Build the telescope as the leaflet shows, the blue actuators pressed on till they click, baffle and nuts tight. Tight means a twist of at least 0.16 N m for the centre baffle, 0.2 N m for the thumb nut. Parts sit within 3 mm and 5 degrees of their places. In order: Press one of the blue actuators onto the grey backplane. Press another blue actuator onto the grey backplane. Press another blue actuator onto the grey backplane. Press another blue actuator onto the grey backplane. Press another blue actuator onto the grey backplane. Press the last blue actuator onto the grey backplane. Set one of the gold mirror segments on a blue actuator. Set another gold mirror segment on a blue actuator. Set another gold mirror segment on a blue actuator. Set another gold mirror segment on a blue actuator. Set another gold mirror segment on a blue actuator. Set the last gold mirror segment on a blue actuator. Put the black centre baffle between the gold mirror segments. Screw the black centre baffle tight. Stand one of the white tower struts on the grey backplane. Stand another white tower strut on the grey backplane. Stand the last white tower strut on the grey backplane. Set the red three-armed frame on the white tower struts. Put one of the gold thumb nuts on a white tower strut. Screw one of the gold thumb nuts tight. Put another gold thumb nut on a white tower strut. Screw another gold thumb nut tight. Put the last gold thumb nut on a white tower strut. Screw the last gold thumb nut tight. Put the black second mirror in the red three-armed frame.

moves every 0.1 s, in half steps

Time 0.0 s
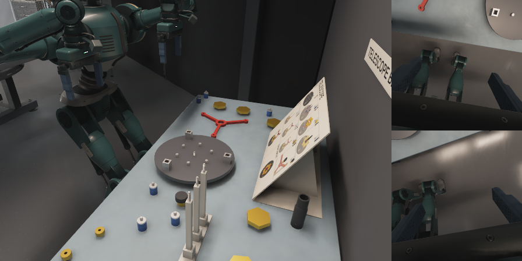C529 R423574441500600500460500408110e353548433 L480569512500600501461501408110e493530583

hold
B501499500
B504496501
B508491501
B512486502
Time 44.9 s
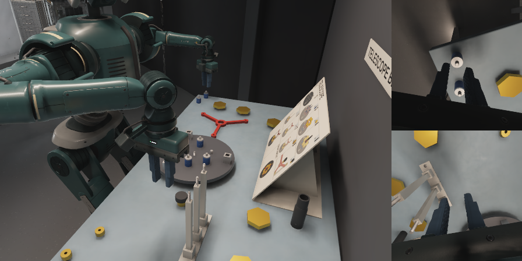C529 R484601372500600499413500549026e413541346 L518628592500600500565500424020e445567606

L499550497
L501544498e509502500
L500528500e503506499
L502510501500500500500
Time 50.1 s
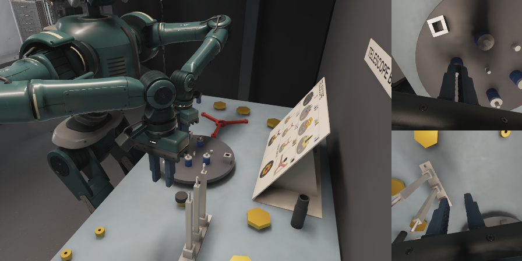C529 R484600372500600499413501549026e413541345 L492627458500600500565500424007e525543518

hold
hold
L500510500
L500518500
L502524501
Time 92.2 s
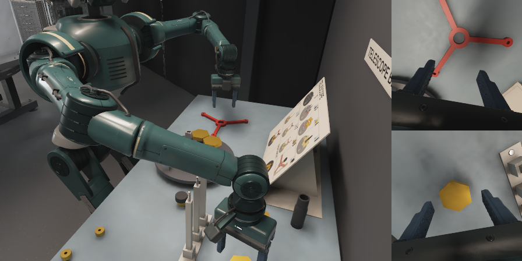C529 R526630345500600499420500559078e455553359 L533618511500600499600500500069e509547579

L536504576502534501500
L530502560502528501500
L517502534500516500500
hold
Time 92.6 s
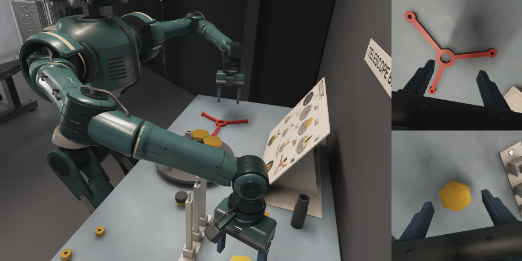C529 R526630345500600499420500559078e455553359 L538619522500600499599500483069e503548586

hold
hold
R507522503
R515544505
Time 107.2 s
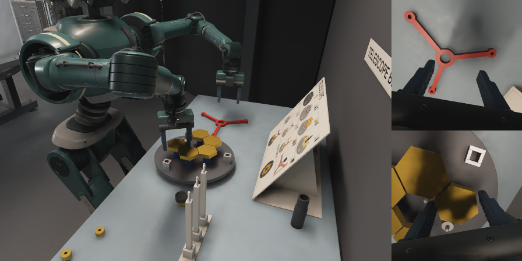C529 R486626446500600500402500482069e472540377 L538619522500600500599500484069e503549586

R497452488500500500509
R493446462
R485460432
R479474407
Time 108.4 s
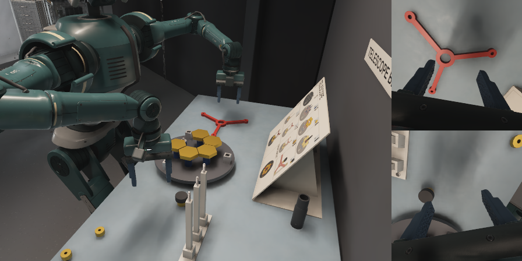C529 R473618390501600500402501482078e417542346 L538619522500600500599500484069e503548586

R478524391 Le501498498
R482526390499500502500
R488526389
R493528391
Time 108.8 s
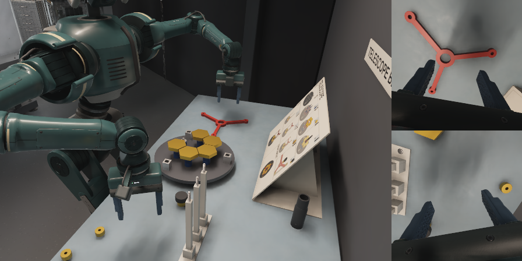C529 R470624366500600501402500483078e400550345 L538619522500600500599500484069e503548586

R505528390
R518528394
R532526398497500501500
R543520416
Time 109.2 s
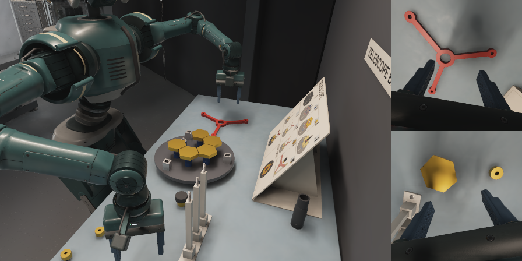C529 R474629344500600500402500483078e401551345 L538619522500600500599500484069e503548586

R547512440
R532506469
hold
hold
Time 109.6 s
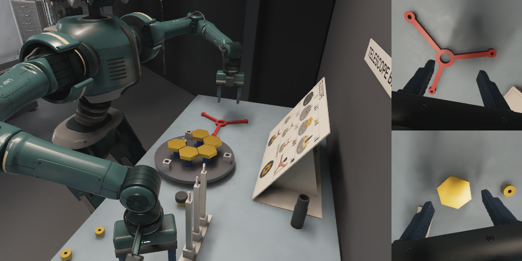C529 R480631339500600500402500483078e408550345 L538619522500600500599500484069e503548586

R500498500500502500500
R502500501
R502500501
hold
hold
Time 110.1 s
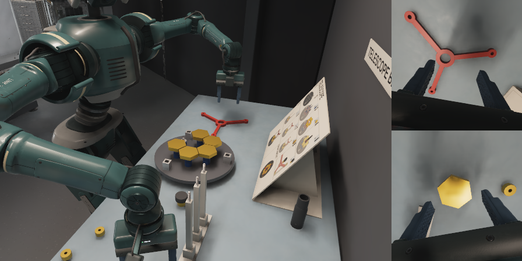C529 R480631339500600500401500483078e409550345 L538619522500600500599500484069e503548586

R501522498500502500500
R503542497500504500500
R503552497500504500500
R503544499
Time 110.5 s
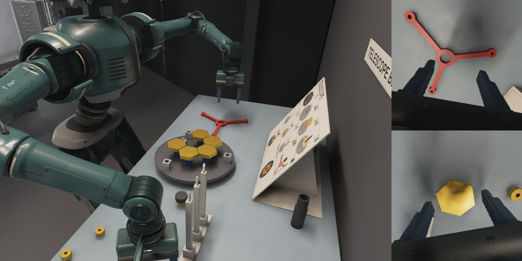C529 R480638338500600500401500486078e412551345 L538619522500600500599500484069e503548586

R500528500
hold
hold
R500498500500500500460
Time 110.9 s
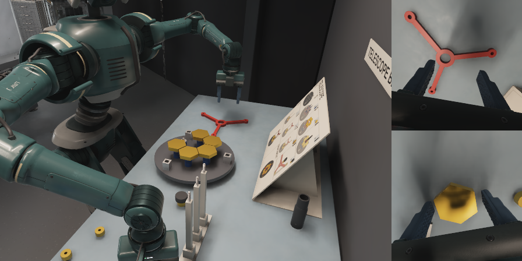C529 R480641338500600500401500486078e413552345 L538619522500600500599500484069e503548586

R500500500500500500460
R500500500500500500460
R500500500500500500460
R500500500500500500490
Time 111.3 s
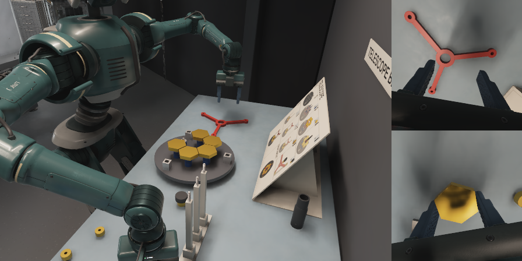C529 R480641338500600500401500486057e413552345 L538619522500600500599500484069e503548586

R500500500500500500490
R500500500500500500490
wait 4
R493476506500504500500
R484452515500510500500
R470442537500516500500
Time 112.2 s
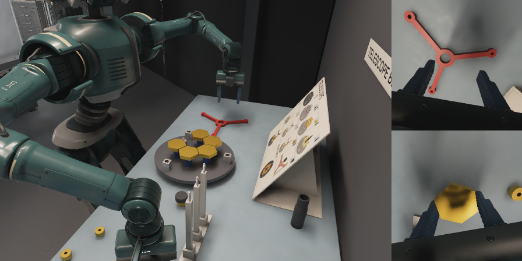C529 R479638339500600500401500488057e409551345 L539619522500600500599500484069e503548586

R457448564500520500500
R458456586500524500500
R469462600500524500500
R482466606500524500500
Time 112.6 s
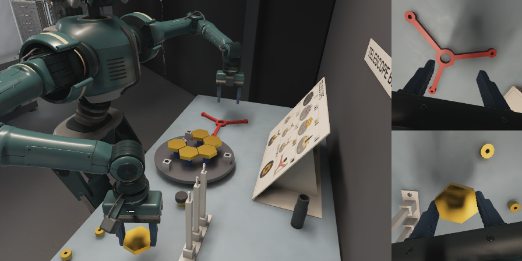C529 R471626356500600499400500505057e398552346 L538619522500600500599500484069e503548586

R493468607503524499500
R502470611503524499500
R508472612502524501500
R512472611500524500500e572474496
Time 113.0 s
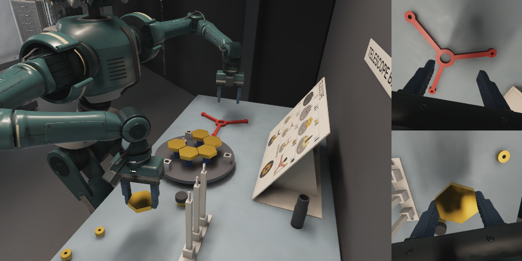C529 R470621376500600500402500520057e404550345 L538619522500600500599500484069e503548586

R518472610500524500500e590468502
R522474609501526498500e601466509
R525478608503526499500
R527478609503524499500
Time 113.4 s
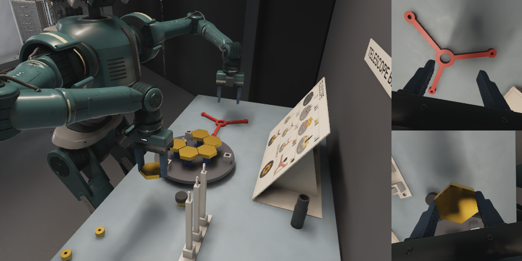C529 R474615402500600499408500539057e425543347 L538619522500600500599500484069e503548586

R529480608501524498500
R534484608501524498500e621474553
R536486609501524498500e618474568
R537490605503524499500e608484576
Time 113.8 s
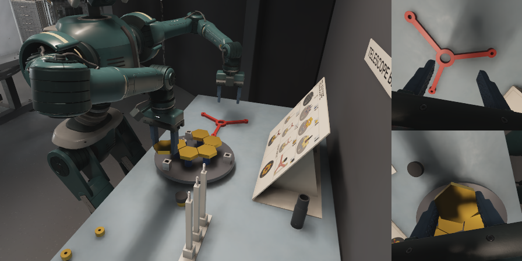C529 R480611424500600499416501554057e451538358 L538619522500600500599500484069e503548586

R539494606503524499500e600492584
R539504606501524498500e593496589
R537514607501524498500e584504594
R531528596501522498500e569514589
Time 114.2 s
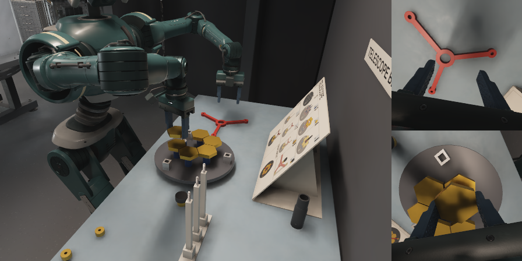C529 R488612447500600499427500568057e471537376 L538619522500600500599500484069e503548586

R523540583501520498500
R512540554501514498500
R505528527503508499500
R500514509
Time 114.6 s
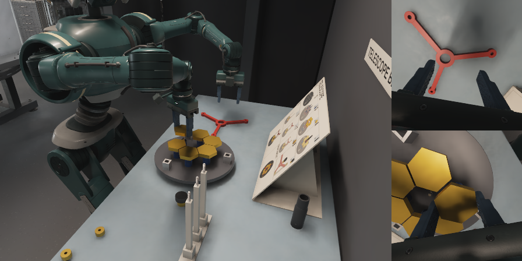C529 R491619460500600500435500576057e479542388 L538619522500600500599500484069e503548586

R499504502500502500500
R500500500
hold
R501500498
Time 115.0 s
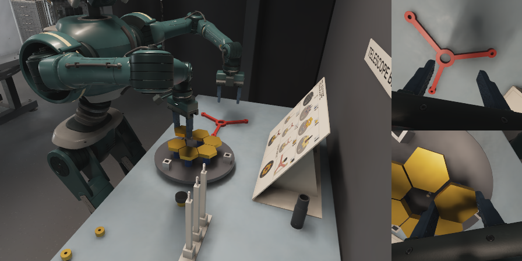C529 R491620460500600500435500576057e479542389 L538619522500600500599500484069e503548586

R502502496
R502506496
R501514498
R500520500
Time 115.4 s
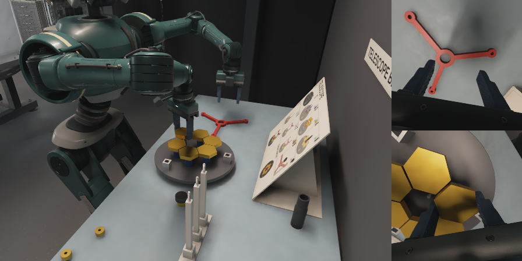C529 R491622460500600500435500576057e479543388 L538619522500600500599500484069e503548586

R500522500
R500522500
R500514500
hold
hold
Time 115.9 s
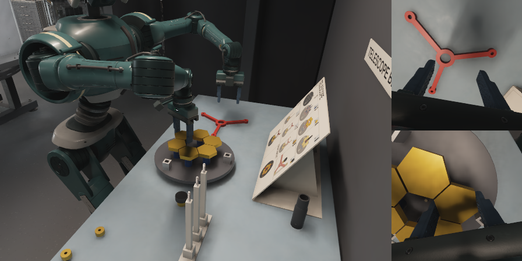C529 R491625460500600500435500576057e480545389 L538619522500600500599500484069e503548586

R501506498500500500512
hold
hold
hold
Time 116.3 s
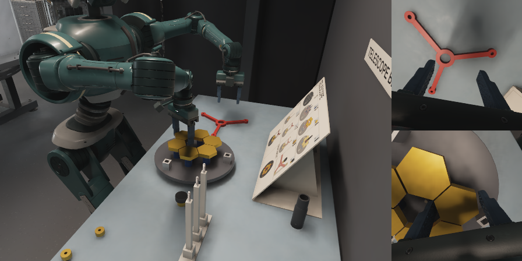C529 R491626460500600500435500576069e480546389 L538619522500600500599500484069e503548586

hold
hold
R503476497501502498500
R509454491501502498483
R525448470504504495500
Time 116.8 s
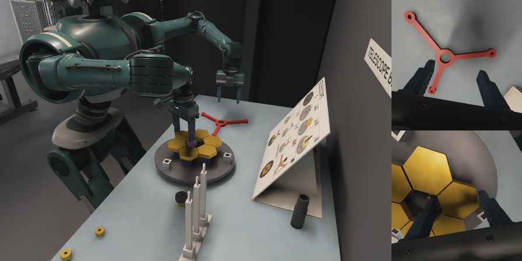C529 R492621459501600500436500577067e479543387 L538619522500600500599500484069e503548586

R543458445506504492500
R558470423509506489500
R564476415509506489500
R566482409509508489500
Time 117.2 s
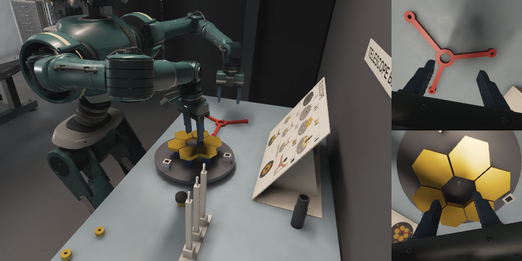C529 R503614445508599506439500579052e469541374 L538619522500600500599500484069e503548586

R568486410508508488500e449502443
R569490408508506488500e452504451
R568490410509506486500e457506460
R569494408509508486500e459514464
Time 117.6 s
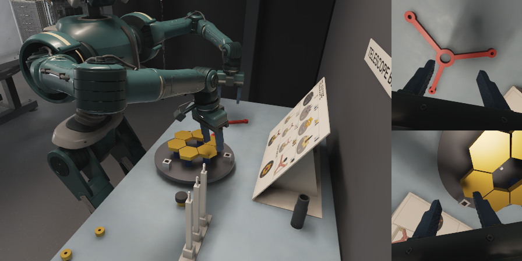C529 R518611426517598512443500582052e459542363 L538619522500600500599500484069e503548586

R568494410508508488500
R572494410508508488500
R573494413507506485500
R574498415507506485500
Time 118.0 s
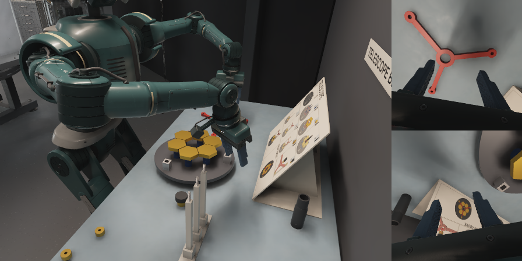C529 R533610407527595517448500585052e454546359 L538619522500600500599500484069e503548586

R578498417506508487500
R583500421506508487500
R587500426507508485500
R595504433507508485500
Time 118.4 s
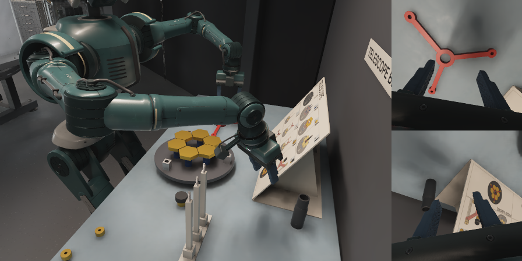C529 R550610390537591520453500588052e457551360 L538619522500600500599500484069e503548586

R598508446507506485500
R590510467506506487500
R576508482503506488500
R546504495
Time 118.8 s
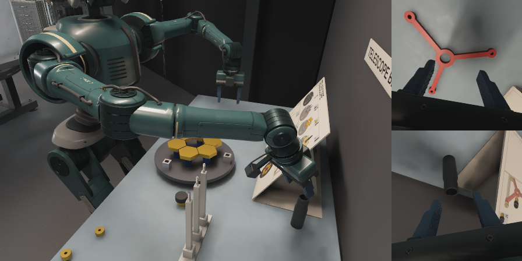C529 R569612381545586522457500590052e468557371 L538619522500600500599500484069e503548586

R517502501
hold
hold
hold
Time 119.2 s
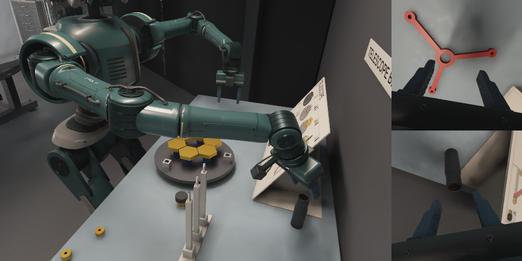C529 R571613381547586522457500590052e470558373 L538619522500600500599500484069e503548586

hold
hold
R501500503
hold
hold
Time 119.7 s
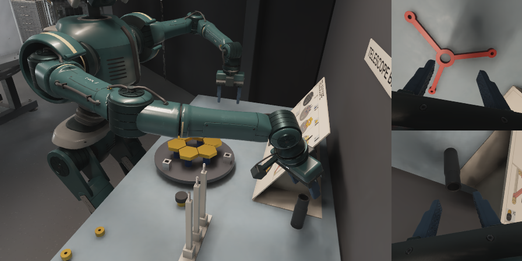C529 R571612382547586521457501590052e470557373 L538619522500600500599500484069e503548586

hold
R504526500
R508552502
R508564502
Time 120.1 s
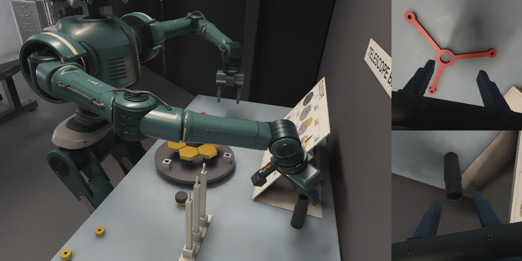C529 R572620382546586522457500590052e471560375 L538619522500600500599500484069e503548586

R504554500
R501532498
R500512500
hold
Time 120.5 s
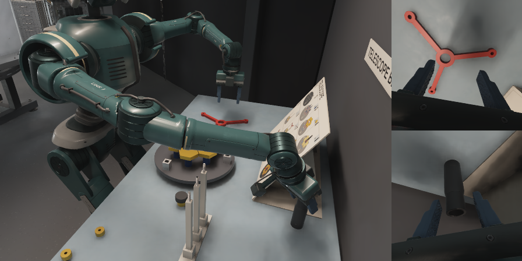C529 R572625382547586522457500590052e473564378 L538619522500600500599500484069e503548586

R498500499500500500460
R500500500500500500460
R500500500500500500460
R500500500500500500460
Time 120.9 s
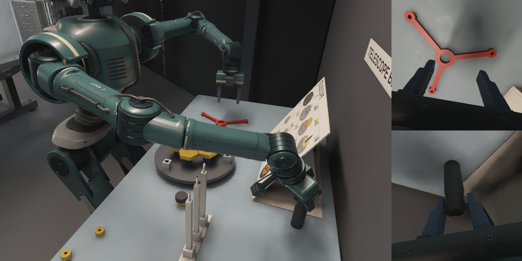C529 R572625382547586522457500590034e473564377 L538619522500600500599500484069e503548586

R500500500500500500466
hold
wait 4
R501502498
hold
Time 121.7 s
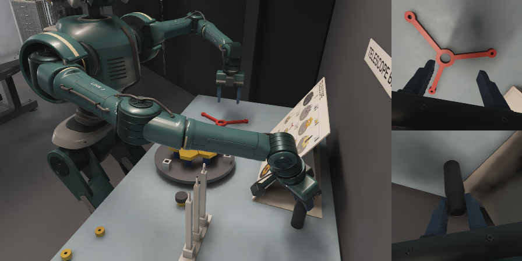C529 R572625382547586522457500590027e473564378 L538619522500600500599500484069e503548586

hold
R487480500500486500500
R470458504500470500500
R440444512502446501500
